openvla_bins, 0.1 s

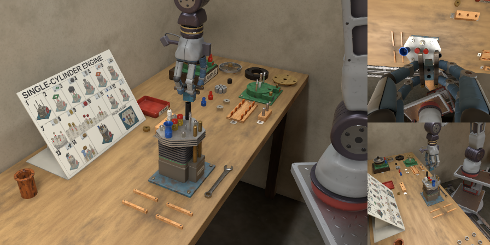R 19 -99 1059, -1 85 53, 40 -48 78, 34, tips 18 -25 146, 18 25 146, -18 26 146, -18 -24 146. Base. Camera 761, 0 -86 -52

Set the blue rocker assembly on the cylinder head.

127 135 127 127 131 131 39 128 128 128 128 128 128 128 128 128 128 128 128 128 128 128
